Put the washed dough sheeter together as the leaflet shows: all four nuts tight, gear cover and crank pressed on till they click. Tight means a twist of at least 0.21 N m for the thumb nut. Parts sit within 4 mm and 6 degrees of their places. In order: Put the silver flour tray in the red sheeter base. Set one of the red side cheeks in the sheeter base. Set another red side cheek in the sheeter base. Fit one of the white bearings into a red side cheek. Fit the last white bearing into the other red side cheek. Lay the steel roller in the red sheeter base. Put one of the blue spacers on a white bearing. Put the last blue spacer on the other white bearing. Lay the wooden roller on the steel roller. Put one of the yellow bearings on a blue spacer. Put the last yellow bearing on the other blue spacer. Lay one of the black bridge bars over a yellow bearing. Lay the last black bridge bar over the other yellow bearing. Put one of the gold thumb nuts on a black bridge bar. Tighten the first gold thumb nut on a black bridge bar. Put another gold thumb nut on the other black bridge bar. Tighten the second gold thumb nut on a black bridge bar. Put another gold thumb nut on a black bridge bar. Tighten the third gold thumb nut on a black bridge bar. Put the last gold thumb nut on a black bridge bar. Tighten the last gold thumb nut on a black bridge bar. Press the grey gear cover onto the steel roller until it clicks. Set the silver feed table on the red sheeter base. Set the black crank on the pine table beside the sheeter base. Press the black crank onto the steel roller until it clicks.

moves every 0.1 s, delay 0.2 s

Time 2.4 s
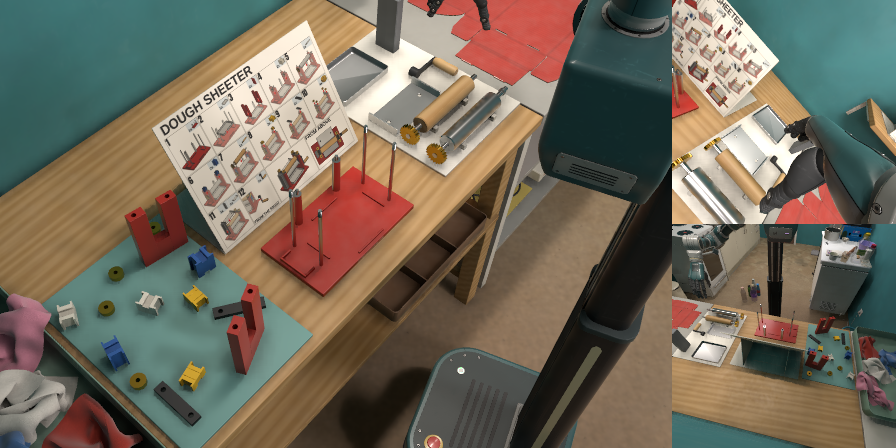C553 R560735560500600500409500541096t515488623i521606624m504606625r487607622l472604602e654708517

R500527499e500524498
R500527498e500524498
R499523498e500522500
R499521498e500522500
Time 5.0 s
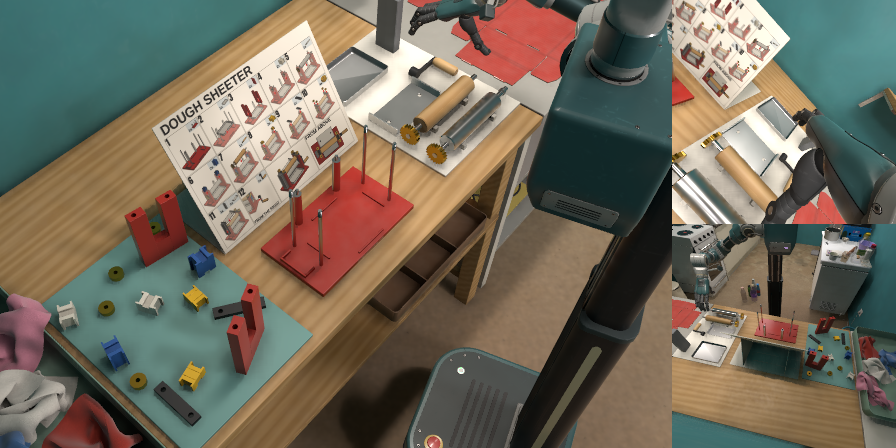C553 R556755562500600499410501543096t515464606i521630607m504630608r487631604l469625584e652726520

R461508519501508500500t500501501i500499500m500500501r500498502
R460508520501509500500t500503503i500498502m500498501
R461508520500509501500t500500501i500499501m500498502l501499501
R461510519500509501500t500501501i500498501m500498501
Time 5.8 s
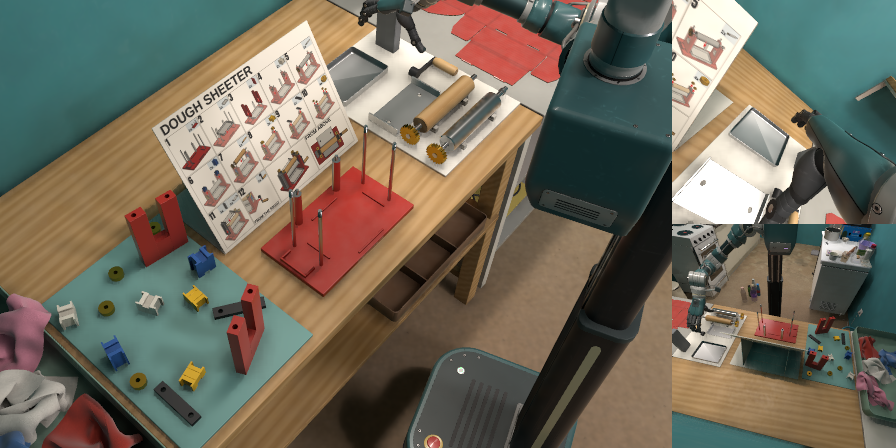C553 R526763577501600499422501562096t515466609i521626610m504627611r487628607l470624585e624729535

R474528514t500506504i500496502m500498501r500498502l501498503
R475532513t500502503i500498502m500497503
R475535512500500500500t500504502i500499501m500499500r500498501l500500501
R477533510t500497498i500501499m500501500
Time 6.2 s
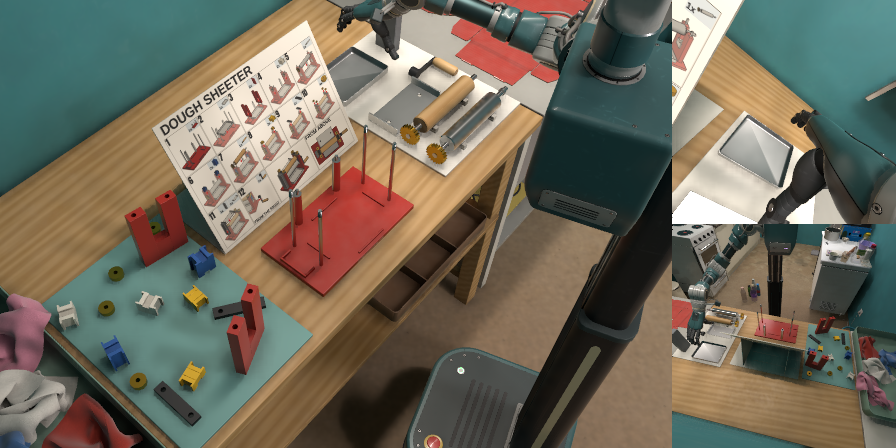C553 R514774584500600500424501565096t515470611i521624611m504626611r487626609l471621589e609733535

R481528508t500501500i500499500m500500501r500499501
R486522506t500504503i500496503m500498502
R491515504501500501500t500501501i500499501m500497502
R496507501t500503502i500499500l500501499
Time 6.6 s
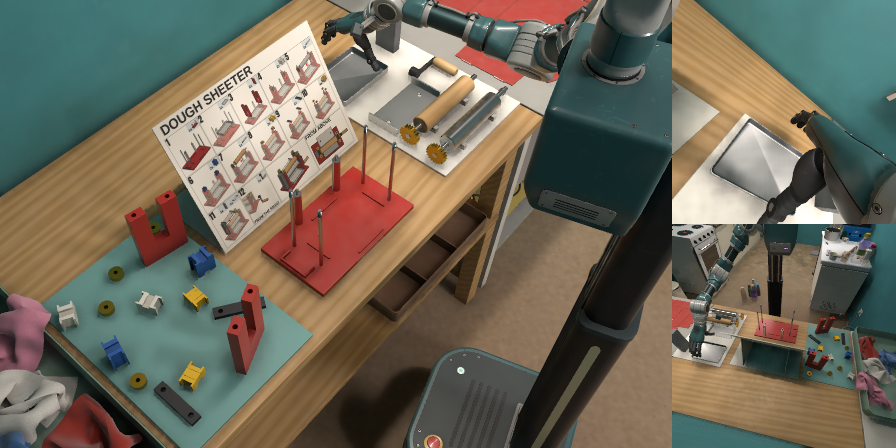C553 R505786588501600499424501565096t515470612i521623612m504626613r488624610l471619590e597736533

R499502499t500496498i500502499
Rt500499500i500500501
Rt500506504i500496503m500497501
Rt500499499i501500500m500501500
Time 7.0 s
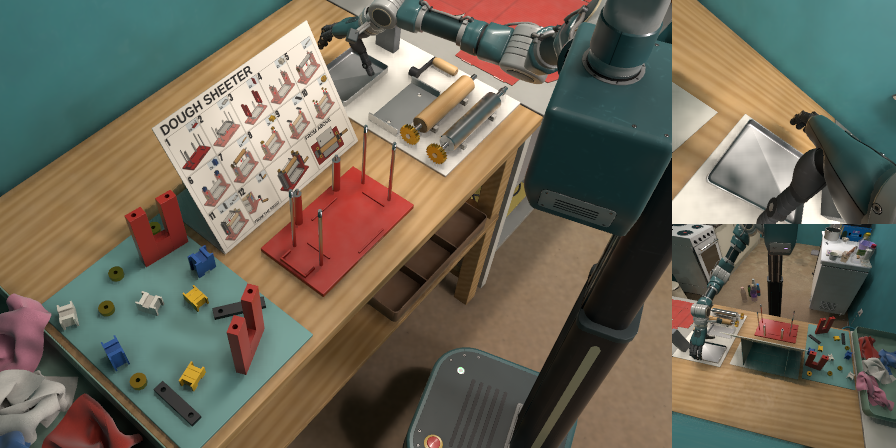C553 R503789589500600500424501565096t515471613i521623612m504623614r488624611l471620590e593736532

Rt500498498i500501499m500501500
hold
R501498497
hold
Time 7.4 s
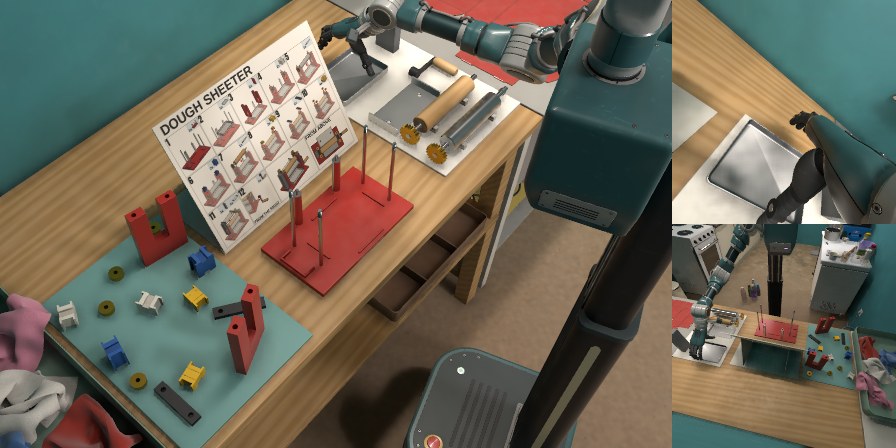C553 R503789589500600500424500565096t515471613i521622613m504623614r488624611l471620590e593736532

hold
hold
R501502498
R501505498
R501510499
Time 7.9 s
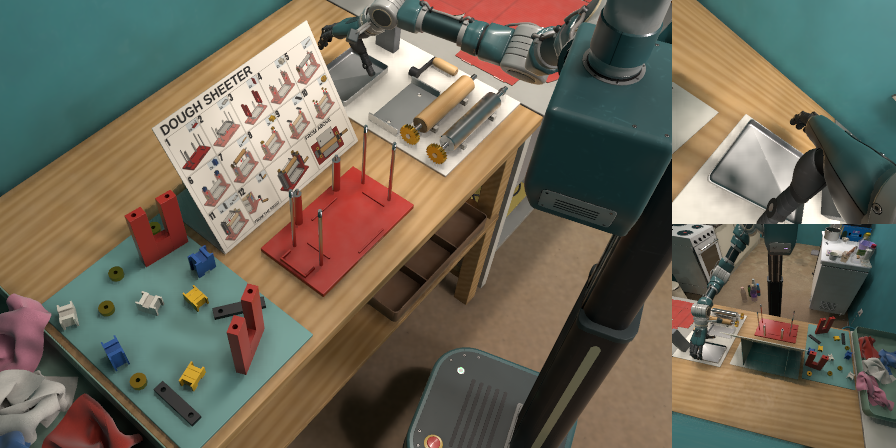C553 R503789589500600500424500565096t515470612i521622613m504623614r488624611l471620590e593736532

R500513500
R499516500
R499517499
R499517499
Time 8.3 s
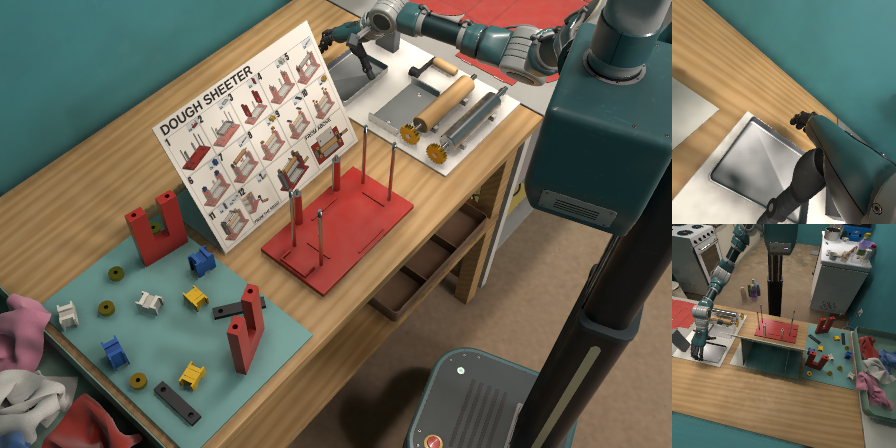C553 R503792589500600499424501565096t515470612i521622613m504623614r488624611l471620590e592737531

R500515498
R500511499
R500507499
R500503499500501500500
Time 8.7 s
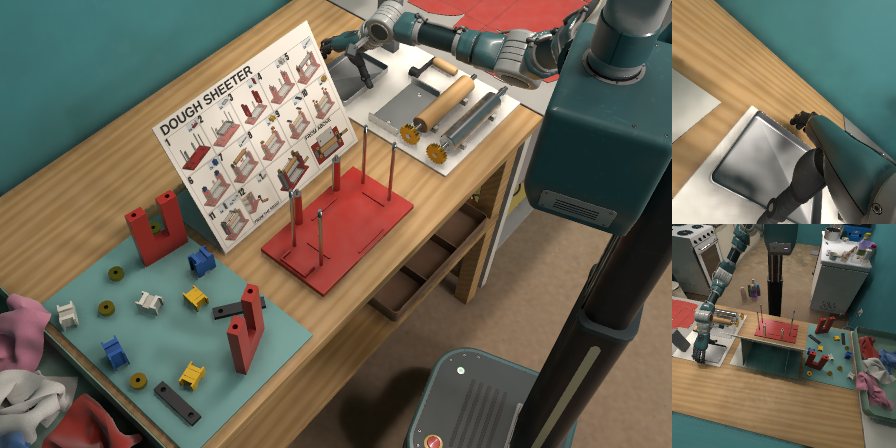C553 R502800589500600499424501565096t515470612i521622613m504623614r488624611l471620590e590738529

hold
hold
Rt500497498i500499501m500497502r500496503l501497503
Ri500493505m500491506r500491506l501492507
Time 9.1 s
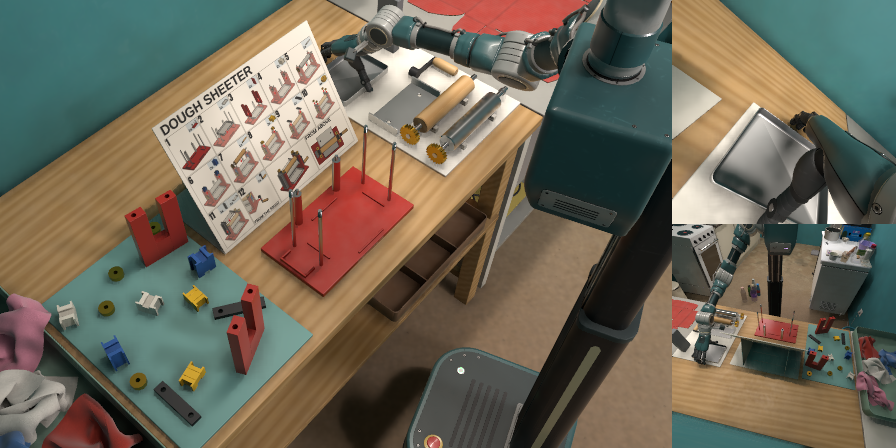C553 R502802589500600499424501565096t515470612i521622613m504623614r488624611l471620590e589738529

Rt500498499i500489508m500488508r500487508l501488510
R501499499i500489508m500488508r500487508l500489509
Ri500489507m500489505r500489505
Rt500503502i500499500m500498500r500497502l500498501
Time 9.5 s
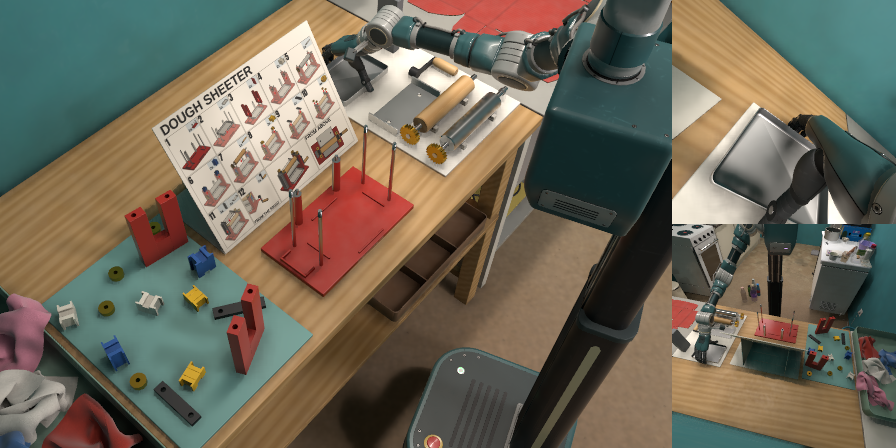C553 R502802589500600499424501565096t515468610i521614619m504614621r488613618l472610598e589738529

Rt500508505i500498499m500498499r500499501l500499501
Ri500500499
Rt500507504i500499500m500498500
hold
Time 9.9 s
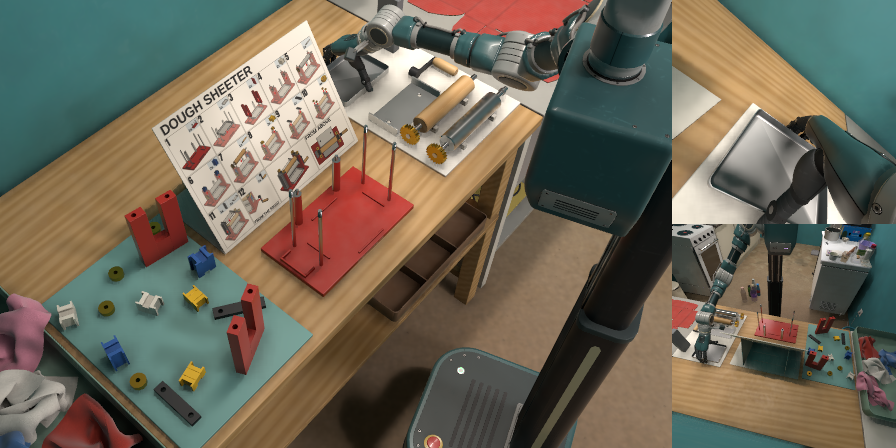C553 R502802590500600500424500565096t515471613i521609621m504611622r488607621l472604602e589738529

Rt500504502i500498501m500498501r500497501
Ri500496502r500495501
Rt499503501i500495502m500497501
Rt498503501i500493502m500497501
R500499498
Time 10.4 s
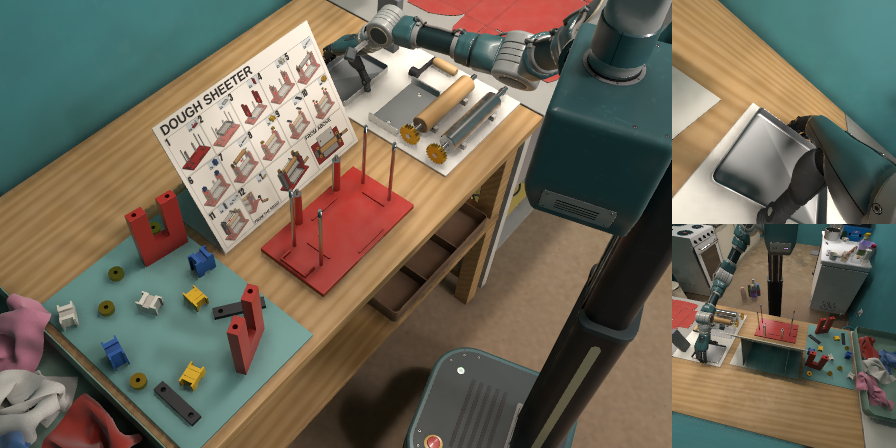C553 R502802590500600499424500565096t516477616i521610621m504610622r487609621l472605602e589738529

R501496498t498504502i500492503m500496502
R501490498
R501484499501500500500t498505502i500491503m500496501r501494502
R500480500t497506502
R501480499t496507502i500490503r501494502
R502482499500499500500t496508502i500489503m500496500r500493502
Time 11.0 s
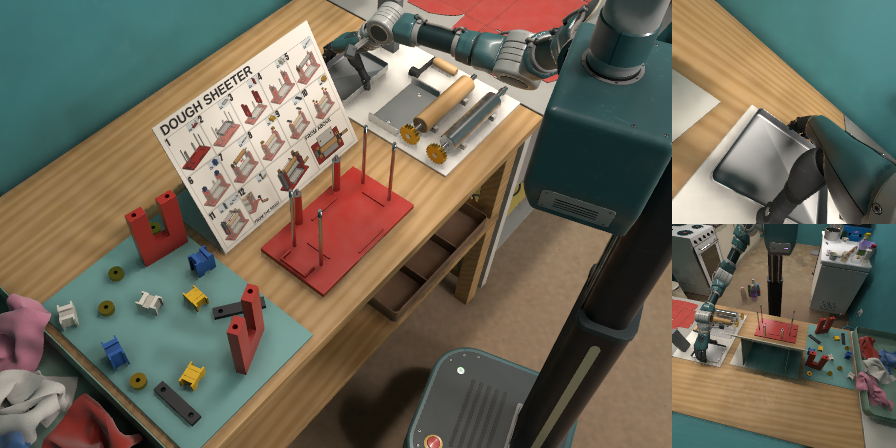C553 R502800589500600499424501566096t516477617i521610621m504609623r487609621l472605602e590738529

R502485498
R502490498t497509503i500488504m500495501r501492502
hold
R501497499
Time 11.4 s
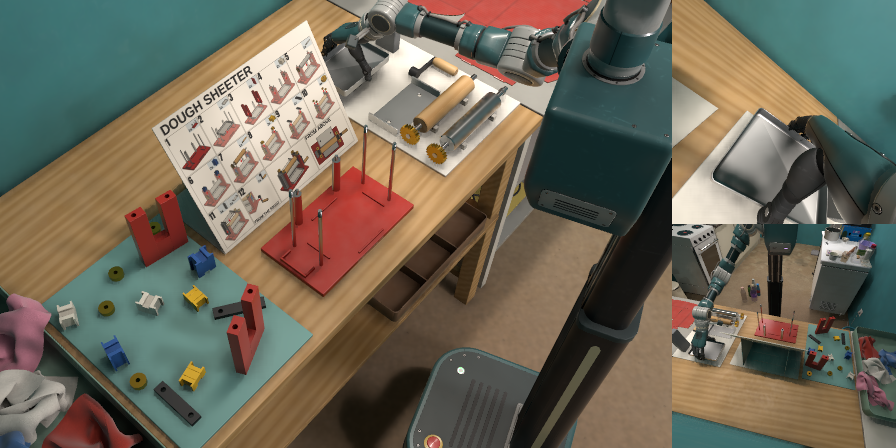C553 R503793590500600500424500565096t516478617i521609621m504609623r487609621l472605602e592737531

hold
hold
hold
R504493495
R509487491
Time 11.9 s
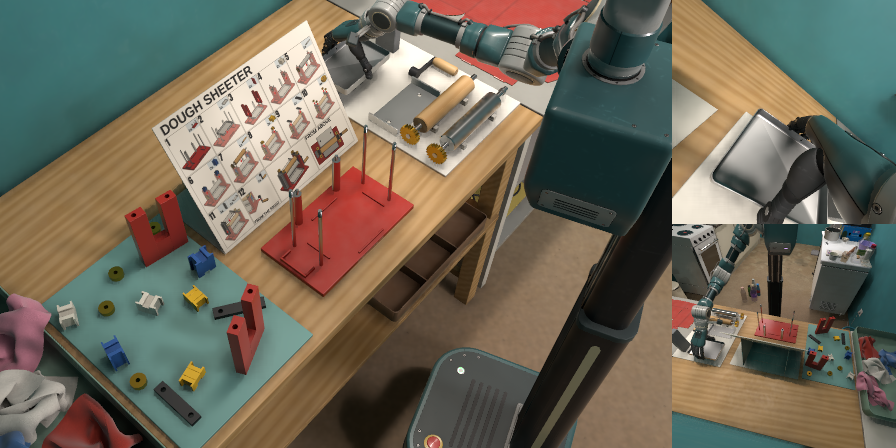C553 R503792590500600500424500565096t516477618i521610622m504609623r488608621l472605602e593737531

R517479487t497508503i499487504r500491502
R523474483
R526468478
R526466474
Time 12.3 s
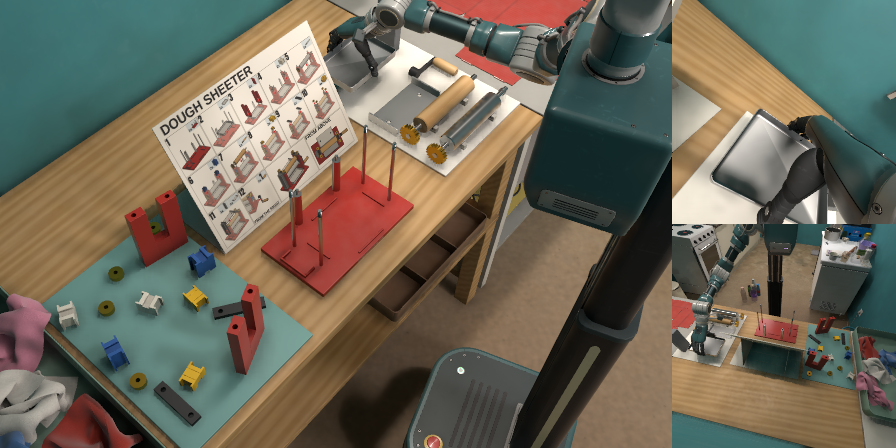C553 R507786586500600500424500565096t515477617i521609622m504608623r487608621l472605602e598737531

R526467472t496508502i500488503r501493502
R526470471
R525472468
R524473465
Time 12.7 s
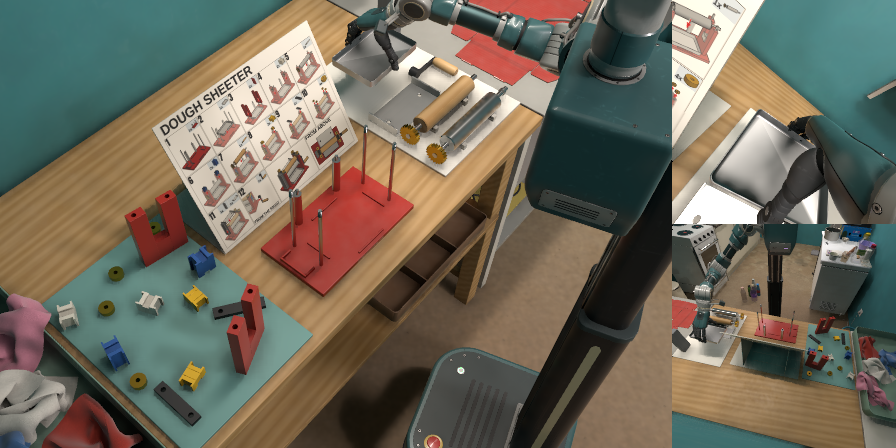C553 R517775578500600501424499565096t515476617i521609622m504608623r487607621l472605602e613735532

R523475463
R523477463t497508502r501491502
R522479463
R522479463
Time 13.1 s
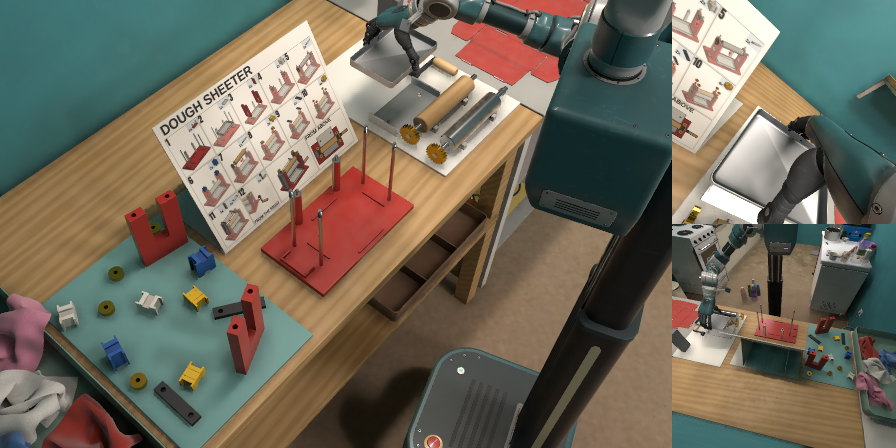C553 R528763564500600501424499565096t515477617i521608622m504608623r488608621l472605602e625733531

R522480462
R522481461
R516484460
R508486459
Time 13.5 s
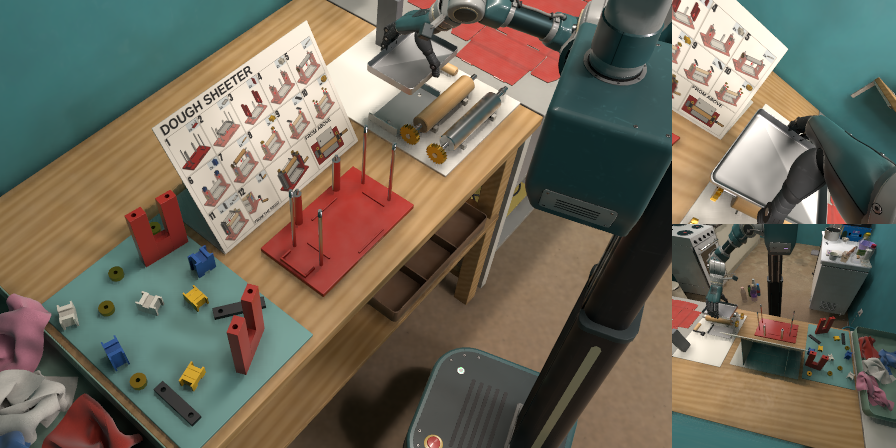C553 R537755549500600500424500565096t515477617i521609622m504608623r488608621l472605602e634732528

R499489458
R492490458
R485494459
R479497460
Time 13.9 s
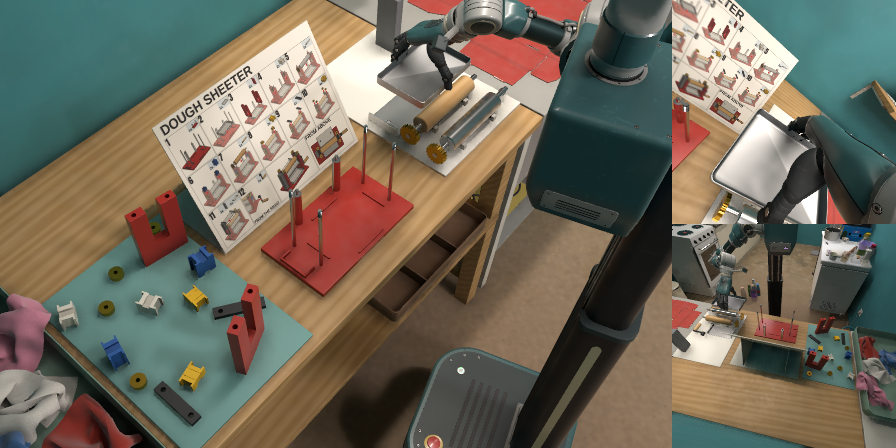C553 R539750533500600500424500565096t515477617i521609622m504608623r488608621l472605602e636733526

R475499460
R473499461t498507502i500487503r500490503
R472499460
R472498459
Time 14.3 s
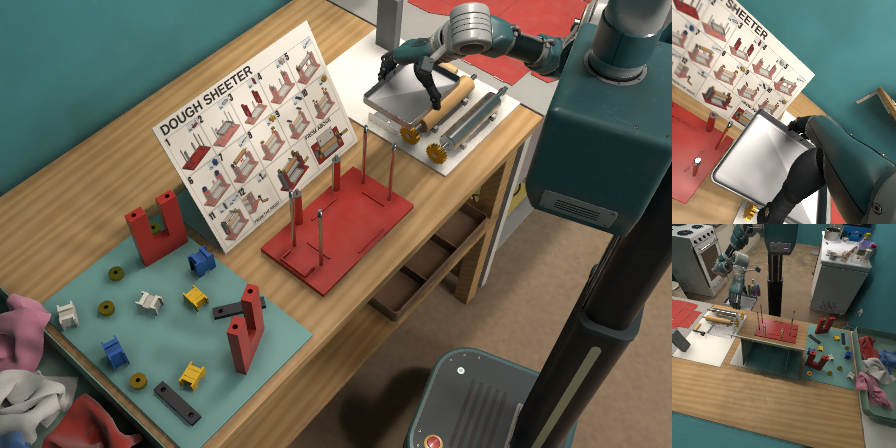C553 R531749518500600500424500565096t515477617i521609622m504608623r488608621l472605602e622739526

R471498459
R470499460
R472500463t495507503i500488504m501496501r501490502
R475499465e461499493
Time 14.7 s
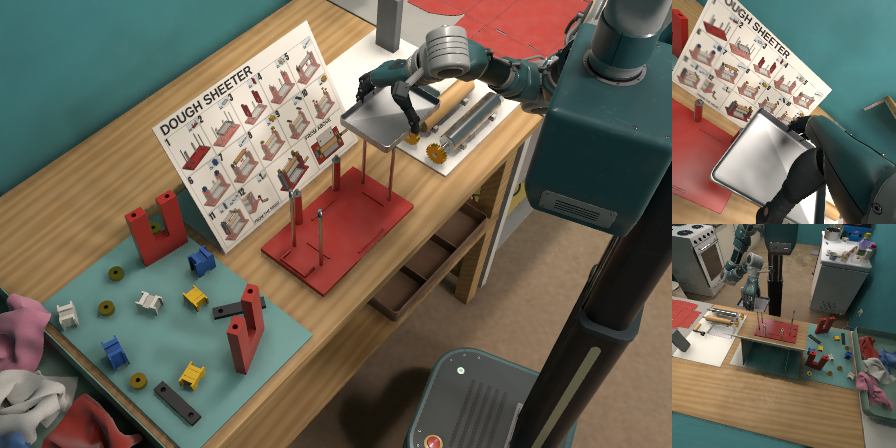C553 R520749502500600500424500565096t517477617i521608622m504608623r487607622l472605602e601747520

R477500466e460478520
R477503466e457467531
R479512470t497510503m500498500r501492502e465475519
R482523474e480494499
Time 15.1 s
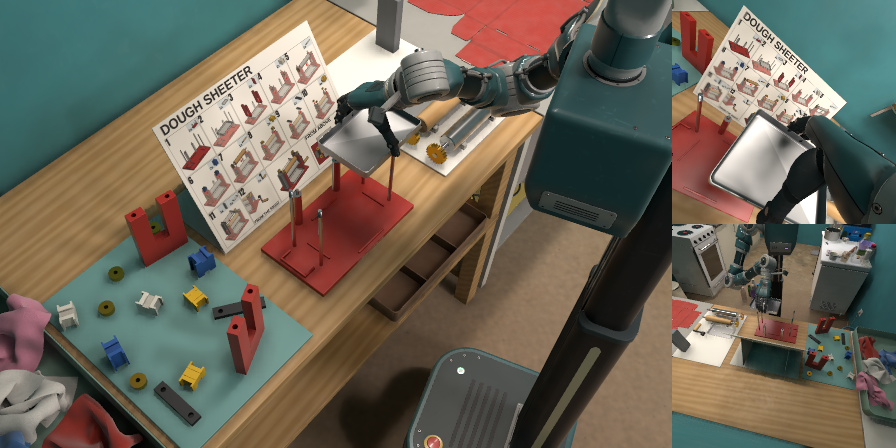C553 R511749489500600500424500565096t515475617i521607623m505607624r488606622l472605602e584746517

R487533478e496507490
R491540483e506511489
R494544488e512511491
R497547493e516510494
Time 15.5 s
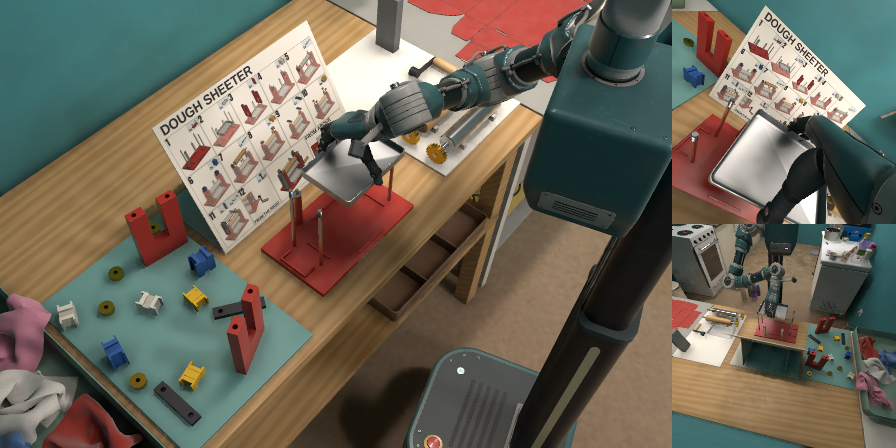C553 R502760478501600500424500565096t516476617i521608622m505608624r488607622l472605602e574741519

R499547496e516508495
R500543497e514507496
R500535498e510505496
R500526498e507504497
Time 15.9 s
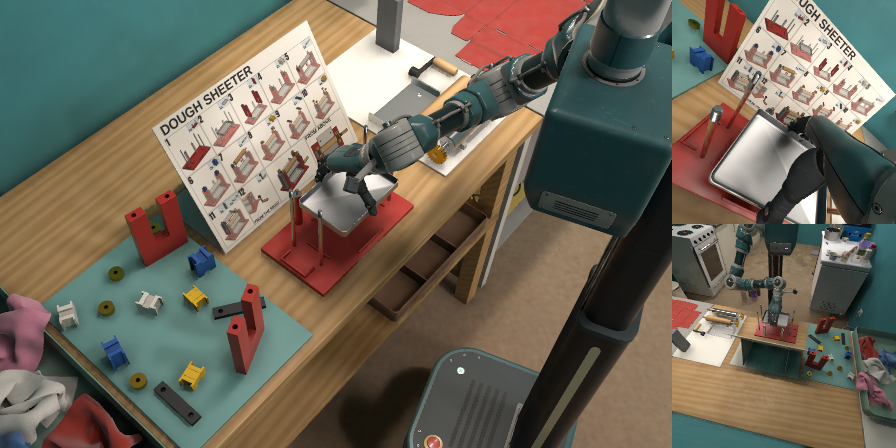C553 R501779476501600500424501565096t516476617i521608622m505608624r488607622l472605602e579745516

R500516499e504502499
R501507499
hold
hold
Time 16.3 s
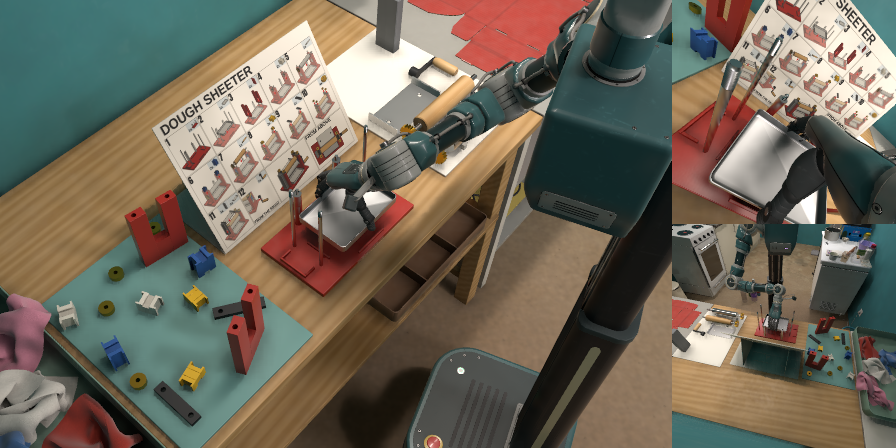C553 R501788475500600500424500565096t516476617i521608622m505608624r488607622l472605602e582747515

hold
R500502498
R500505498
R500510498
R500512499500501500500
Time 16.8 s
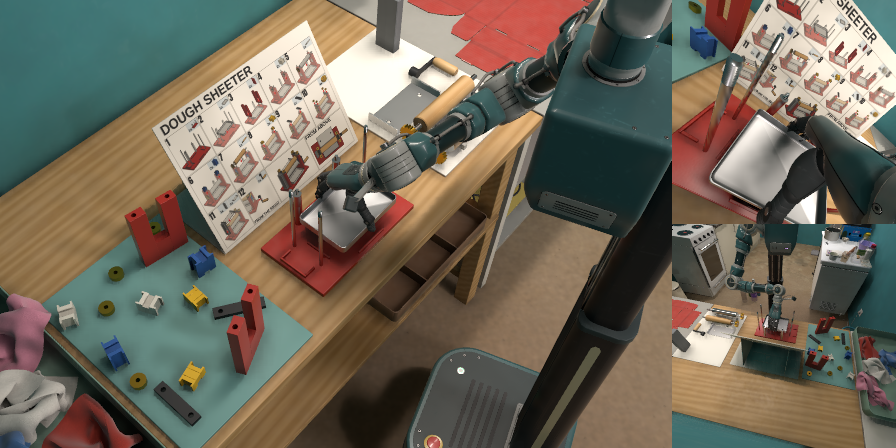C553 R501789475500600500424500565096t516476617i521608622m505608624r488607622l472605602e583747515

R499514499
R499513499
R500511499
R500508499
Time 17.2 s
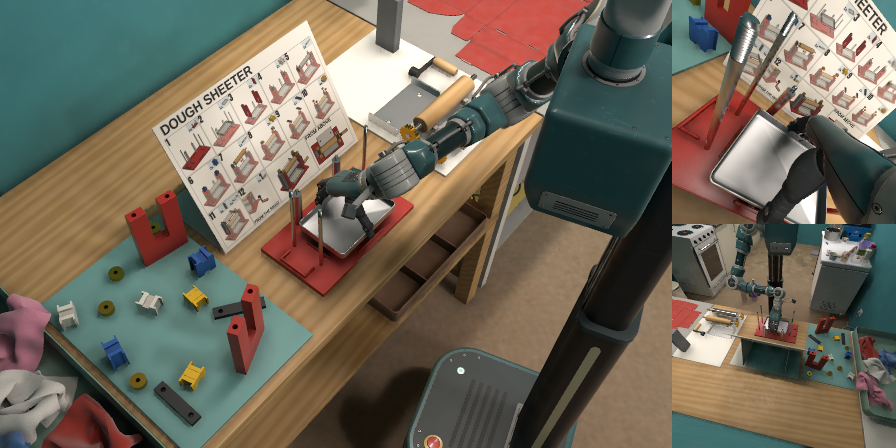C553 R501795475500600500424500565096t516476617i521608622m505608624r488607622l472605602e583748514

R500504499i500487503r500491502
hold
hold
hold
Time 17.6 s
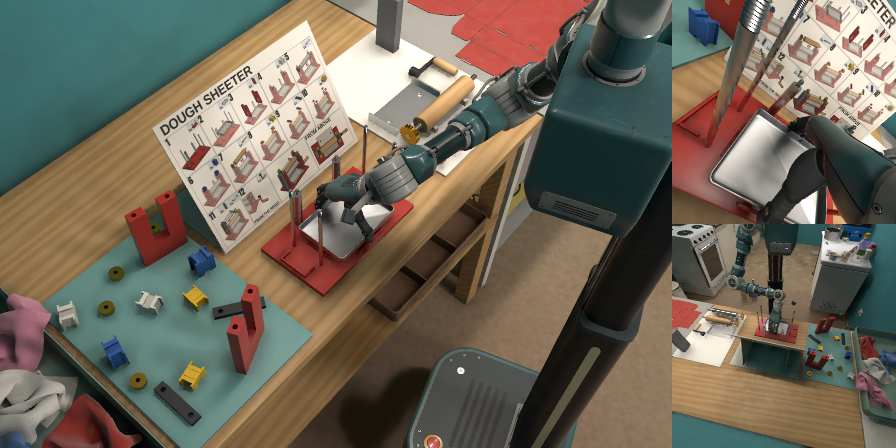C553 R500798475500600500424500565096t516476617i521607622m505608624r488607622l472605602e584749513

R500500499
R501501499
R501502499
R501502499
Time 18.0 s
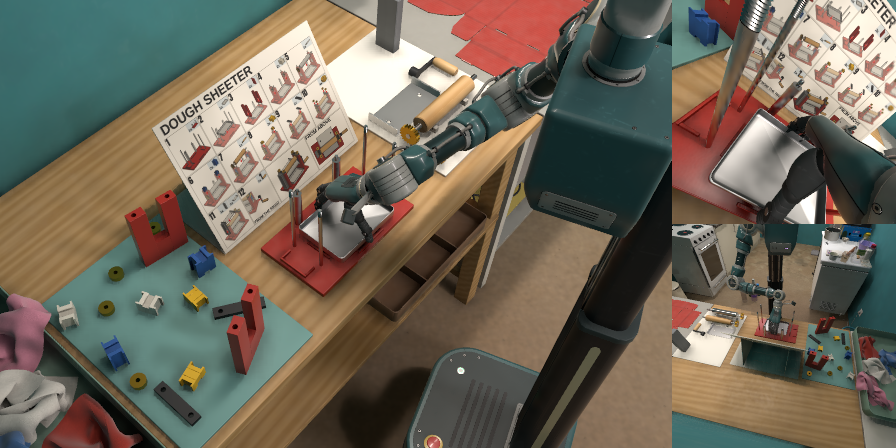C553 R500798475500600500424500565096t516476617i521607622m505608624r488606622l472605602e584749513

R500502500
R501502499
R501502499
R501503499
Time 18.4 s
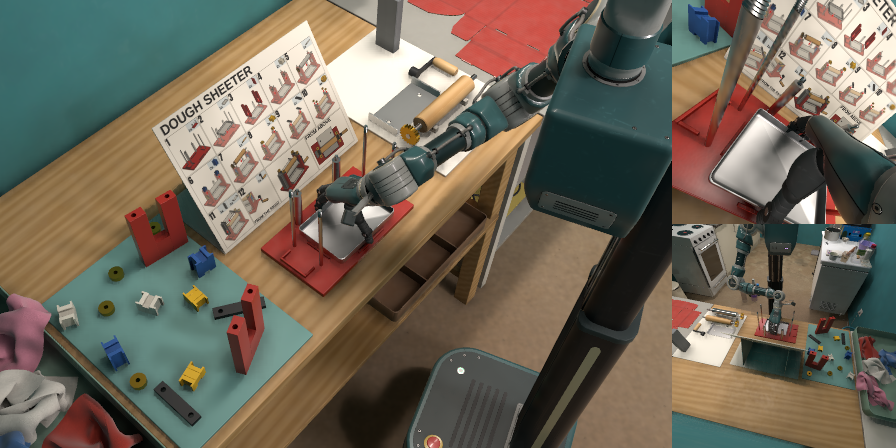C553 R500799476500600500424500565096t516476617i521607622m505608623r488606622l472605602e584749513

R500499499
hold
hold
hold
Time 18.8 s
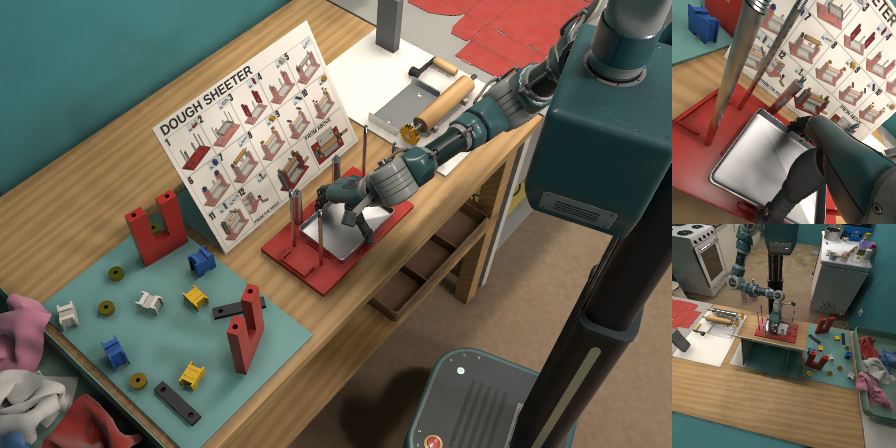C553 R500799476500600500424500565096t516476617i521607622m505608623r488606622l472605602e584749513

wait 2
R501500498t499506503i500493502m500498500r500495501
Rt500501500i500499500m500499500r500499500
Rt500499500i500501500m500501500r500501500l500501499
Rt499499498i500501499m500502499r500502499l500502499
Rt499498499i500501499m500502499r500502499l500503498
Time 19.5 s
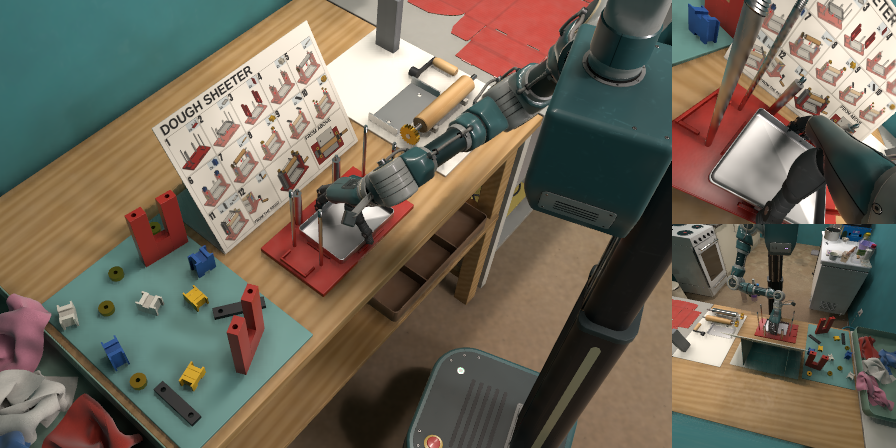C553 R500799475500600500424500565096t516475617i521607622m505608623r488607622l472605602e584749512

Rt499498498i500502498m500503498r500502498l500503498
Rt498495496i500509495m500510494r500508495l500508494
Rt497498497i500509494m500510494r500512492l500508494
Rt500501499i500507496
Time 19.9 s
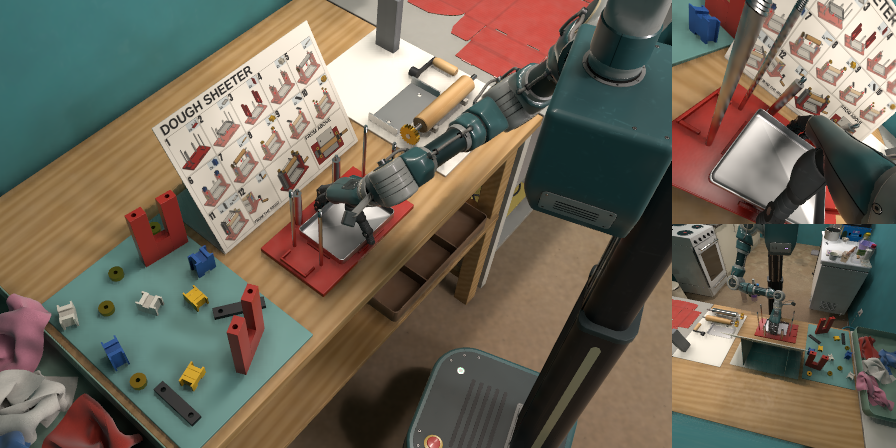C553 R501799475500600500424500565096t515473615i521610620m505611622r488609620l472606601e584749512

Ri500504498l500505496
Rt502502501l500504496
Rm499501500r500501499
hold
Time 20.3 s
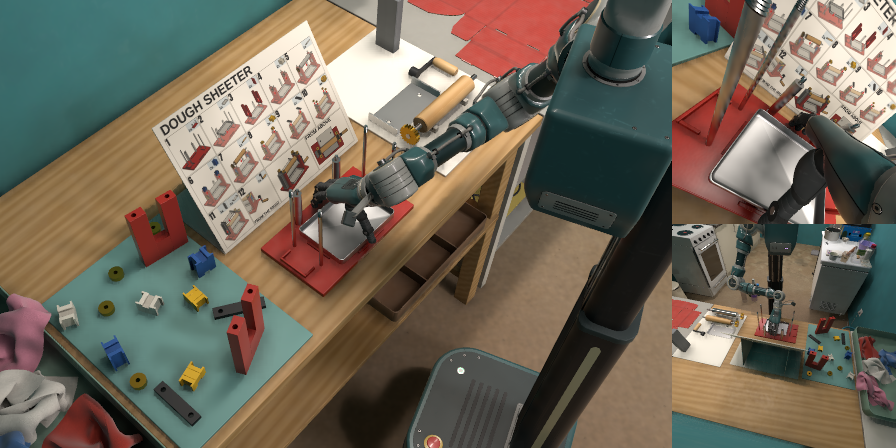C553 R500799475500600500424500565096t514473614i521620615m505620616r488621613l472615594e584749512

hold
Rt500498499
hold
R500500500
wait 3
R501493499
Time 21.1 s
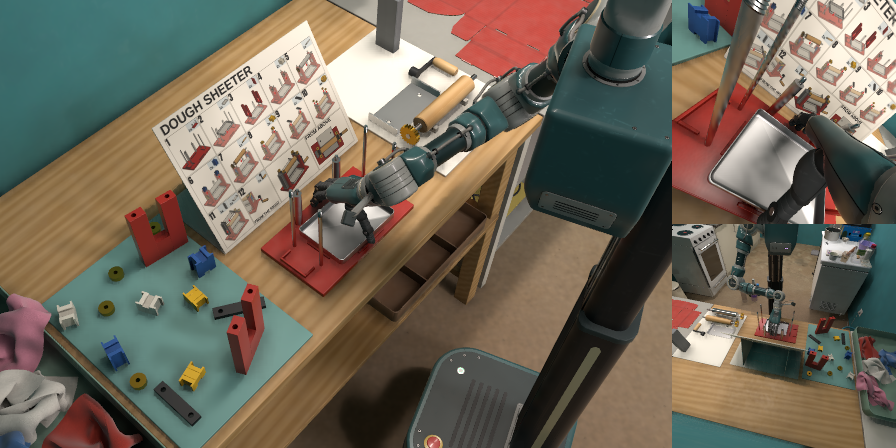C553 R500799476500600500424500565096t515473614i521621615m504621616r487622612l472616593e584749513

R501485499
R501476500
R501470500500499500500t500501500r500499501l499501499
R502462498500498500500t500504502i500498501m500499500
R503457496500497500500t501502502i500498502m500498502r500498501l499500500e490492509
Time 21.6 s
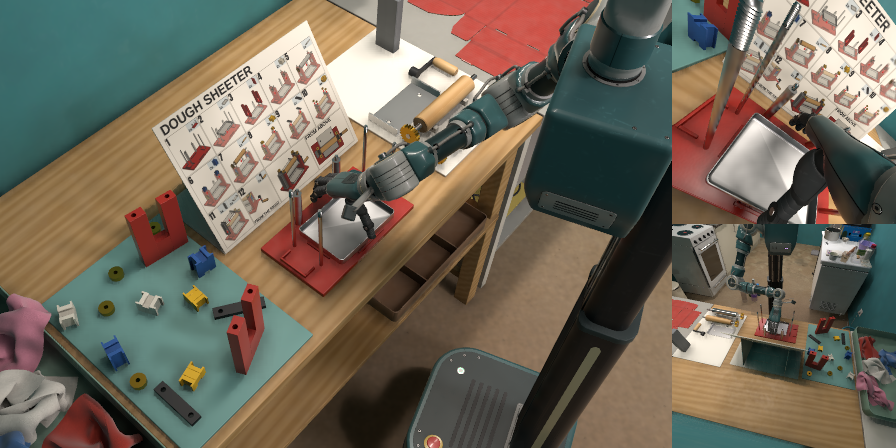C553 R501794476500600500424500565096t515473614i521621615m504621616r487622612l472616593e584749513

R503454496501496500500t501504502i500497501m500498500r500498501l500501499e487490509
R502455496501495500500t501500500i500499501m500499501r500498502l500500499e486490508
R502455496500495499500t500501500i500498501r500498502e485491506
R503455495500495499500t500505502i500496502m500498501r500497502l500499500e484491506
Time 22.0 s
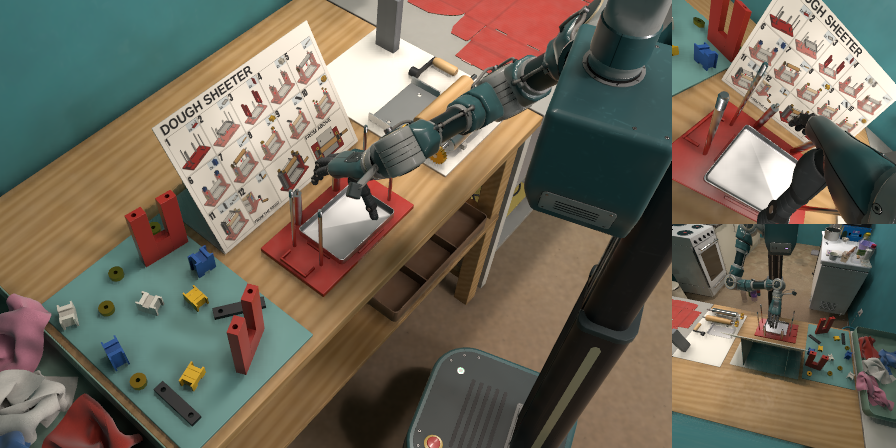C553 R501778475500600500422500563096t515476616i521619616m504620617r488620613l472614595e581746517

R504455496500495500500t500501502i500498502m500497503e483490505
R504456496500495500500t500501501i500499500m500499500r500497502l499500500
R503459497500495500500t500507503i500497502m500498501
R501463498500495500500t500501500i500498501m500497502e480485506
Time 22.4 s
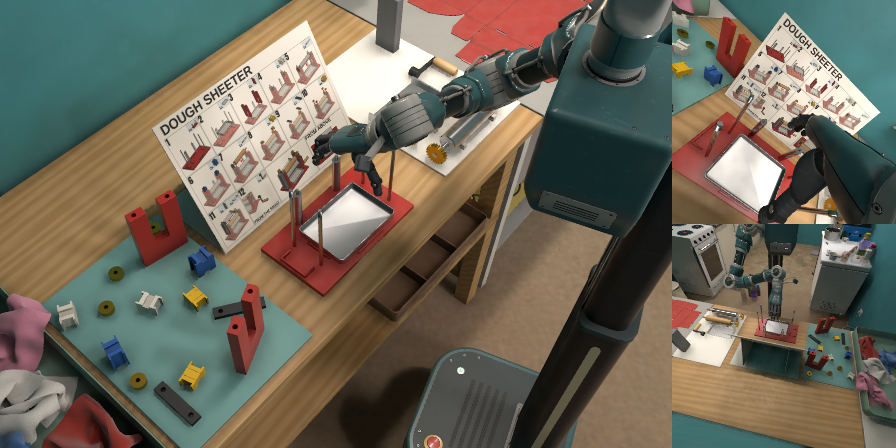C553 R503760474500600500418500557096t515479618i521615618m504618618r488617615l473611598e574742518

R500471499t500501501m500499501e480475516
R500479501500498499500t500496499m500499501e483471521
R501489501t500502501i500499500e491480515
Rt500511503i500495502m500496501
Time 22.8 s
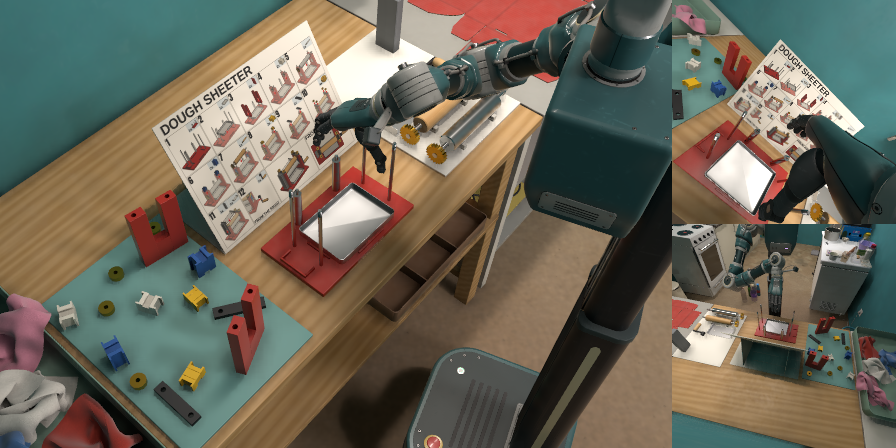C553 R503746474499600500415500552096t515482619i521614619m504616620r488615617l472610598e567736521

Rt500499500i500501501m500499501l499503498
Ri500502500
Rt500494498l500502499
hold
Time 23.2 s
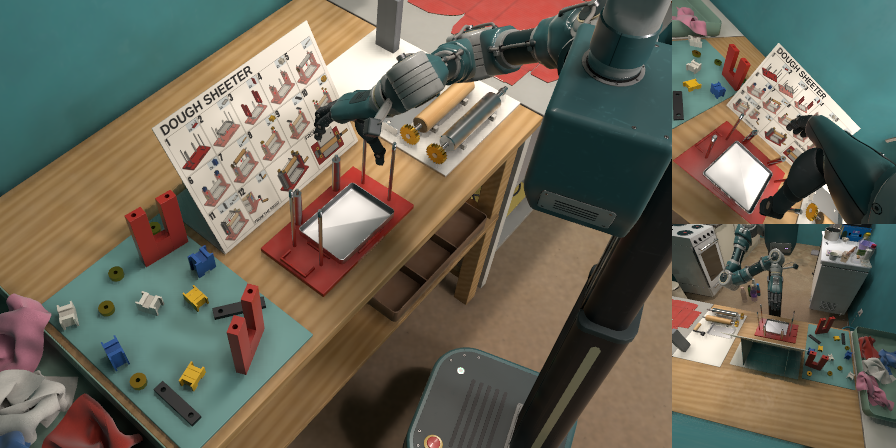C553 R503742474500600500414501551096t515486621i521611620m504613621r488615617l472610598e564731525

hold
B502505500
B505514500
B508525500
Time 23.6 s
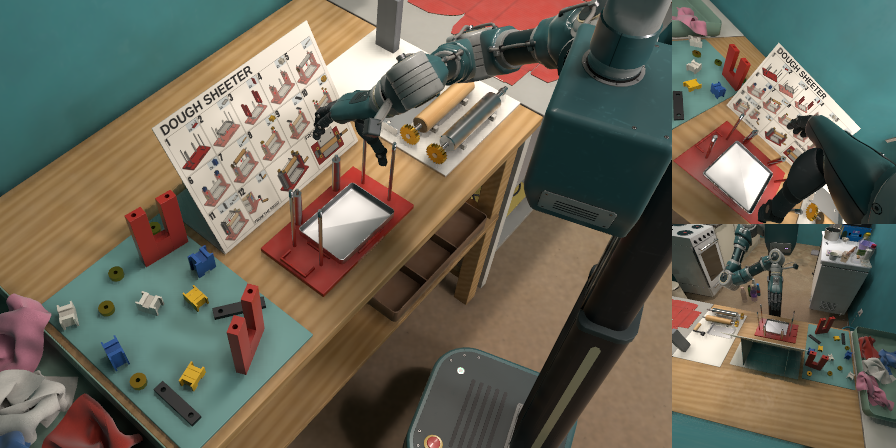C553 R503742474501600500414501551096t515480619i521614620m504614621r488615617l472612597e564731525

B511535500
B515545500
B518553499
B520559499
